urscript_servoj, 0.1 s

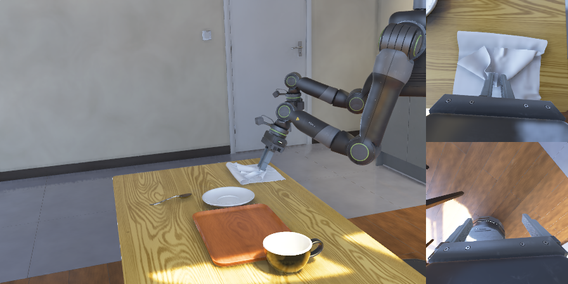R joints 38 5 75 7 -112 9, 596 -201 814, 0 0 -100, 0 -100 0, 110. L joints 13 0 102 -19 -94 41, 528 282 777, 34 32 -88, 68 -73 0, 16. Torso joints 695. Camera -158 1711 1271, 51 -82 -24, -86 -52 -6
servoj([0.6669, 0.0792, 1.3129, 0.1223, -1.9575, 0.1548]) # right
rq_move(0) # right
servoj([0.2325, 0.0030, 1.7813, -0.3353, -1.6480, 0.7230]) # left
rq_move(219) # left
set_torso([0.695])

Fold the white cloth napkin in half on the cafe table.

rq_move(198) # left
